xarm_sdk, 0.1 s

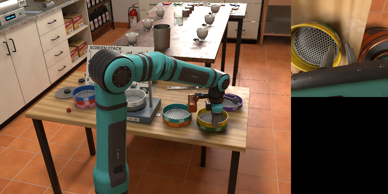R 623 -108 58, 0 0 -100, -78 -63 0, 30. Base. Camera -422 -681 876, 62 61 -49, 67 -74 -6
arm.set_servo_cartesian([623.0, -107.8, 57.6, -179.7, 0.0, -51.2])
arm.set_gripper_position(233)
base.move(0.0, 0.0, 0.0)

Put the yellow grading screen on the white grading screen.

arm.set_servo_cartesian([621.8, -107.8, 51.2, -179.7, 0.0, -51.2])
base.move(0.0, -0.1, 0.0)
